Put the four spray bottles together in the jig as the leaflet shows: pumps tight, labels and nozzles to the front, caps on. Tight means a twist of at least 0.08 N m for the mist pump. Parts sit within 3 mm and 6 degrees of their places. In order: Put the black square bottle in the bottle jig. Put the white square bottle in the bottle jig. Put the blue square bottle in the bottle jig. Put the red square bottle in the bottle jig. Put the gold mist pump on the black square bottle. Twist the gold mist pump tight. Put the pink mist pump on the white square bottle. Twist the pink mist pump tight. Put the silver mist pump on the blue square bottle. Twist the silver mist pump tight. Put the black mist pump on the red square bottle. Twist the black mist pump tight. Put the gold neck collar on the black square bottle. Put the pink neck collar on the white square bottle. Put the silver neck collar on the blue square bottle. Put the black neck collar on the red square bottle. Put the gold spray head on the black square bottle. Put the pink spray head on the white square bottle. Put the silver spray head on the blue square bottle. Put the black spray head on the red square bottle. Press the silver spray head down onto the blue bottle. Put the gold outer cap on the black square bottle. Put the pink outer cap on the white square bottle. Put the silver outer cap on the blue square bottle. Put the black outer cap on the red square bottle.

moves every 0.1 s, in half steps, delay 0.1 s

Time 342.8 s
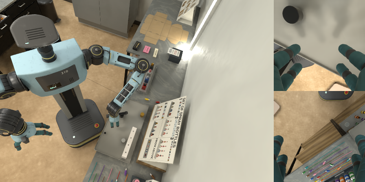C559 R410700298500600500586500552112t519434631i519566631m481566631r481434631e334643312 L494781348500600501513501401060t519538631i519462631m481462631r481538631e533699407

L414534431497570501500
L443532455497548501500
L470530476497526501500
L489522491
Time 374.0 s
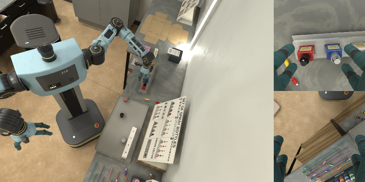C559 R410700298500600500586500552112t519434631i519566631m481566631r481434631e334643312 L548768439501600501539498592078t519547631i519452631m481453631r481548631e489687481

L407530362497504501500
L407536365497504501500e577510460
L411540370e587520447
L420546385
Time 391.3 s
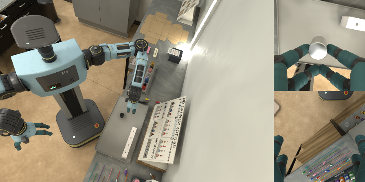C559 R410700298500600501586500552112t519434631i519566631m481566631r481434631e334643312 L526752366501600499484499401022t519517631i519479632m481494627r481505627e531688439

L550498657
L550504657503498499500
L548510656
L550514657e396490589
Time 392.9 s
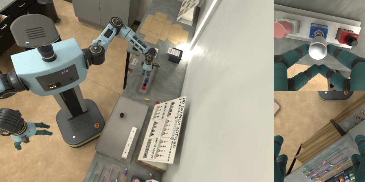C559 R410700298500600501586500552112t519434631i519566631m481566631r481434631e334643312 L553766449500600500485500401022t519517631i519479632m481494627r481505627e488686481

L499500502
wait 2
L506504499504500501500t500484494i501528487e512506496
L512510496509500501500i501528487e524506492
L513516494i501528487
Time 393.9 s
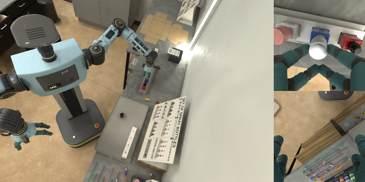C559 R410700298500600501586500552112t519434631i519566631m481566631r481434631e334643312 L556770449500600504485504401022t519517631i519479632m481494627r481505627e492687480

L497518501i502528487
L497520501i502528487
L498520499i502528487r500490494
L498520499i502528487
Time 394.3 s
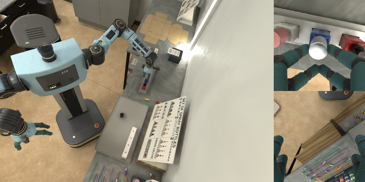C559 R410700298500600501586500552112t519434631i519566631m481566631r481434631e334643312 L556773449500600504485504401022t519517631i519479632m481494627r481505627e494688479

L497518501i502528487
L497514501i502528488
L499514502i502528487r500489494
L499514502t499483493i502529486m500512493r500488493
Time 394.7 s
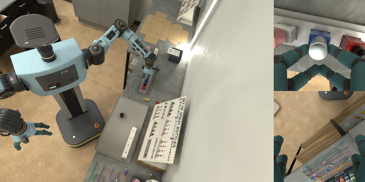C559 R409700298500600501586500552112t519434631i519566631m481566631r481434631e334643312 L556775449501600504485504401022t519517631i519479631m481494627r481506627e494688479

Li502530486
Lt500483493i502530486m500513493r500487493
L499510502t500481493i502532485m500515492r500485492
Lt500480492i502533484m500516491r500484491
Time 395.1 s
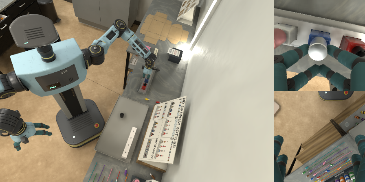C559 R409700298500600501586499552112t519434631i519566631m481566631r481434631e334643312 L556776449501600504485504401022t518517630i519479631m481495626r481505627e495688479

Li502534483r500483490
L499506502i502534483r500484490
L499500502i502533483e500506500
L499494502t500481492i502533484r500484491e493504503
L499490502i502533484
L499490502i502533484
L497490501i502533484
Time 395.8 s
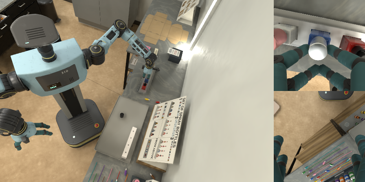C559 R410700298500600500586500552112t519434631i519566631m481566631r481434631e334643312 L556775449500600504485504401022t518517630i519479631m481495626r481505627e494689479

Li502533484
Li502533484
Li502533484m500515491
Li502533484
Li502533484
Li502533484
Li502533484
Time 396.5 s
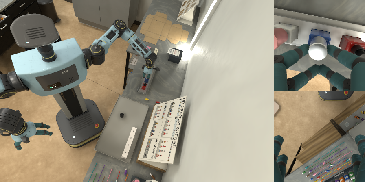C559 R410700298500600501586500552112t519434631i519566631m481566631r481434631e334643312 L556774449500600504485504401022t518517630i519479631m481495626r481505627e494688479

L496498499i502533483
Li502533483
Li502533483
Li502533483
Li502533483
Li502533483
Li502533483
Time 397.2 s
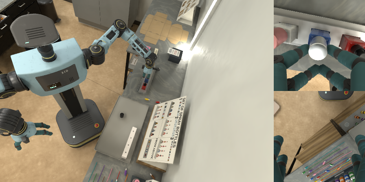C559 R410700298500600501586500552112t519434631i519566631m481566631r481434631e334643312 L556774449500600504485504401022t518517630i519479631m481495626r481505627e494688479

L498502499i502533483
L498506499i502533483
L497506501i502533483
Li502533483
L497500501i502533483
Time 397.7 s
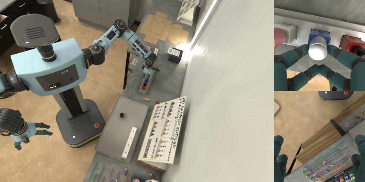C559 R410700298500600501586500552112t519434631i519566631m481566631r481434631e334643312 L556775449500600504485504401022t518517630i519479631m481495626r481505627e494688479

Li502533483
Li502533483
Li502533483
Li502533483
Lt500485495i502526489m500512494r500488494
L497498501t500495498i501509497m500504498r500496498
Lt500501500i500499500m500499500r500501500
Lt500503500i500497500m500497500r500503500
L497496501t500505500i500495500m500495500r500505500
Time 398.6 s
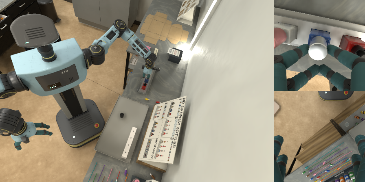C559 R410700298500600501586500552112t519434631i519566631m481566631r481434631e334643312 L556775449500600504485504401025t518518631i519477631m481493627r481506627e494688479

L497486501496500499500t500517500i500484500m500478503r500522503
L498474499493500500500t500527500i500473500m500465504r500535504
L497456491493500500500t500521500i500481500m500469503r500532503
L495442475i500491499m500479501e486492507
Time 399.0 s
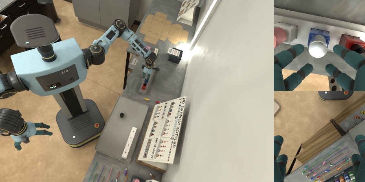C559 R410700298500600501586500552112t519434631i519566631m481566631r481434631e334643312 L556773449500600502485502401056t518535631i519463632m481475630r481525630e493688480

L486444438r500510500e503496499
L478456402m500495500e519498493
L468476374e541500481
L459492358e554502473
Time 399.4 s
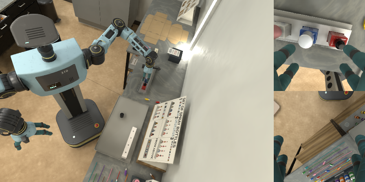C559 R409700299500600500586500552112t519434631i519566631m481566631r481434631e334643312 L554765440500600500485500401076t518546631i519454631m481455631r481545631e493687480

L450504357e564504465
L440512358e569506457
L431518361e571506451
L423522366e573508443
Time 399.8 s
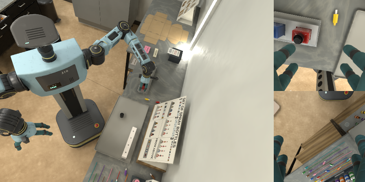C559 R410700298500600501586500552112t519434631i519566631m481566631r481434631e334643312 L547765416500600501485501401076t518546631i519454631m481454631r481546631e503687474

L417526371r500501500e577510431
L409530376
L403534381
L397536387
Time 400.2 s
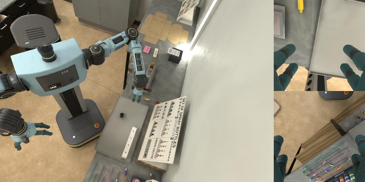C559 R410700298500600500586500552112t519434631i519566631m481566631r481434631e334643312 L534769394500600501485501401076t518546631i519454631m481454631r481546631e516689463

L392538395
L391540404
L400542420
L415540437e533516395
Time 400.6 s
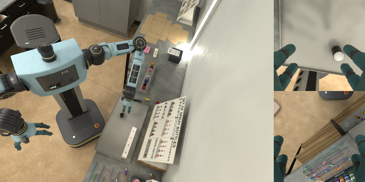C559 R410700298500600500586500552112t519434631i519566631m481566631r481434631e334643312 L517776375500600501485501401076t518546631i519454631m481454631r481546631e529691444

L443538460e521510425
L470532480
L487522494
hold
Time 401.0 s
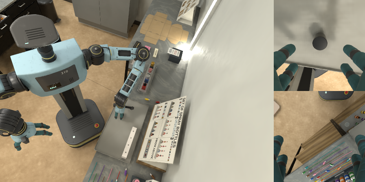C559 R409700298500600501586500552112t519434631i519566631m481566631r481434631e334643312 L506782367500600501485501401076t518546631i519454631m481454631r481546631e533693429

hold
hold
hold
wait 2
L502500501
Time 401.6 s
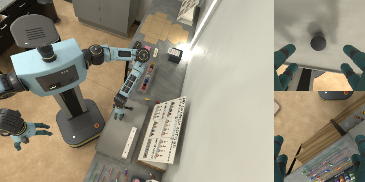C559 R409700298500600501586500552112t519434631i519566631m481566631r481434631e334643312 L506784366500600500485500401076t518546631i519454631m481454631r481546631e533694428

hold
hold
hold
L499514504t500494500i500507500m500506500r500495500
L499528504t500488500i500513500m500512500r500489500
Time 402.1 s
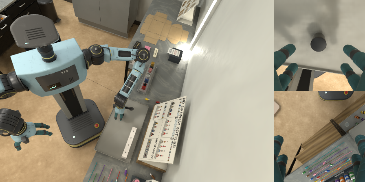C559 R410700298500600501586500552112t519434631i519566631m481566631r481434631e334643312 L506784366500600500485500401076t518546631i519454631m481454631r481546631e533694428

L499534504t500488500i500513500m500512500r500489500
L499530502t500488500i500512500m500512500r500489500
L498520503t500488500i500512500m500512500r500488500
Lt500488500i500512500m500512500r500488500
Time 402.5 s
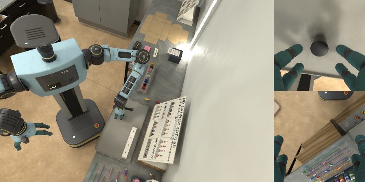C559 R410700298500600501586500552112t519434631i519566631m481566631r481434631e334643312 L506789367500600500485500401050t518533631i519467631m481466631r481536632e533695427

Lt500488500i500512500m500512500r500487500
Lt500489500i500512500m500513500r500487500
Lt500498500i500505500m500506500r500494500
Lt500501500i500499500m500506500r500493500
